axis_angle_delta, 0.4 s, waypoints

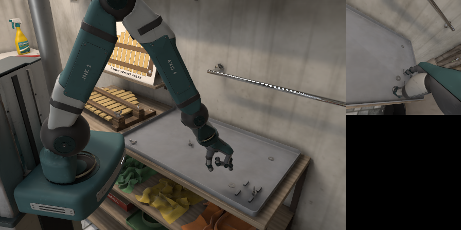R 431 199 85, -12 -6 -99, 89 43 -14, 20, tips 28 39 124, 21 108 123, 6 41 68. Base. Camera 423 -521 650, -16 87 -46, 98 18 0

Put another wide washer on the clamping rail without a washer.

position: 0.0 0.0 0.0; rotation: 0.80 0.39 0.46 0.1; gripper: 7.2; thumb: -1.3 -5.1 -0.1; index: -0.7 -0.2 0.1; middle: 0.0 0.2 0.6
base: 0.0 0.0 0.0
